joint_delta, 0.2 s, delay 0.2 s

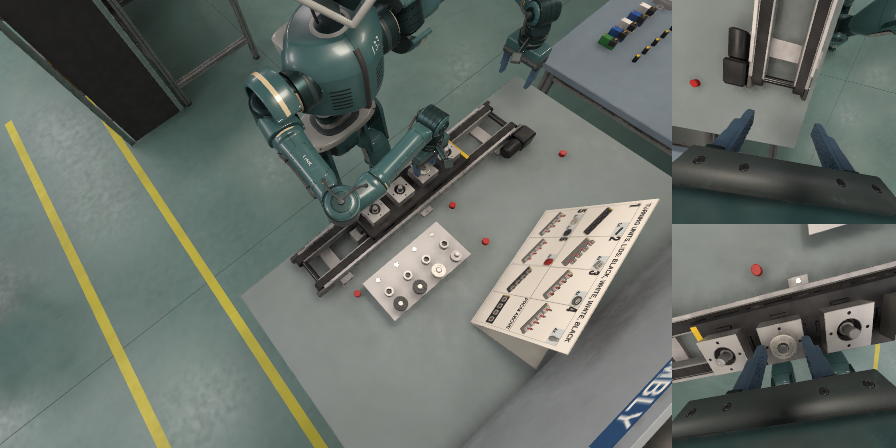R joints 78 8 -85 105 -101 97 96, 341 48 1015, 0 0 -100, 0 -100 0, 49. L joints 113 96 -106 121 -89 96 -65, 320 430 1071, 0 0 -100, -100 0 0, 80. Torso joints 479. Base. Camera 682 -409 1943, -37 15 -92, 62 77 -13

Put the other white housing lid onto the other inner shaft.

R524576527450524504375500 B500500500
